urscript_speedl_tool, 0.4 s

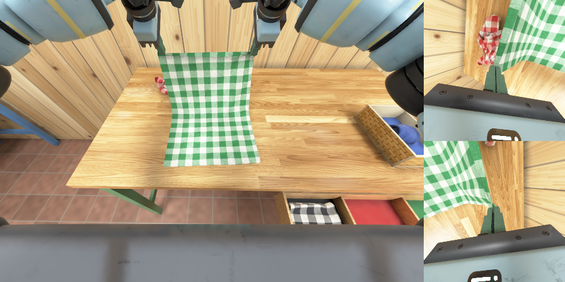R 137 205 504, -1 88 47, -1 -47 88, 2. L -163 203 503, 0 88 48, 1 48 -88, 0. Base. Head 0 55. Camera 1245, 0 82 57, 100 0 0

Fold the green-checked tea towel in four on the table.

speedl(in_tool([-0.002, -0.084, 0.024, 0.21, 0.01, -0.03]), a=5) # right
rq_move(243) # right
speedl(in_tool([0.004, 0.098, 0.021, -0.20, -0.02, -0.03]), a=5) # left
rq_move(255) # left
set_base([0.000, 0.000, 0.000])
set_head([0.00, 0.00])
